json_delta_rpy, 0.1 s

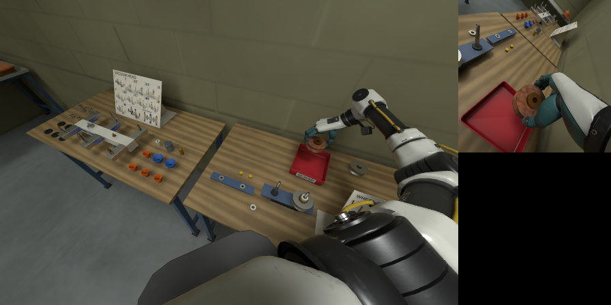R 373 -593 169, 0 0 -100, 65 76 0, 66, tips 15 4 125, 24 87 125, 6 84 126, -11 43 56, -22 42 51. Base. Head -22 50. Camera 63 -38 692, 59 -24 -77, -37 -93 0

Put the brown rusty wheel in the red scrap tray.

{"arm": {"position": {"x": -11.7, "y": -1.7, "z": -11.2}, "rotation": {"roll": 0.0, "pitch": 0.0, "yaw": 0.7}, "grip": 0.54}}
